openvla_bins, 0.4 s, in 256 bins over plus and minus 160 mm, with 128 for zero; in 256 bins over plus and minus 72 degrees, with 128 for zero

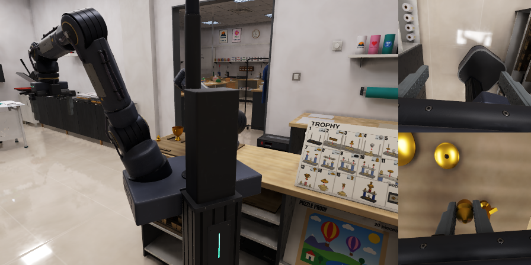R 73 -6 1516, 0 96 27, 88 13 -46, 25. L -547 -69 914, 0 96 27, 58 -22 79, 110. Base. Camera 1361, 0 -96 -27

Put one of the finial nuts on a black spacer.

194 116 86 128 107 123 0 128 128 128 128 128 128 255 128 128 128
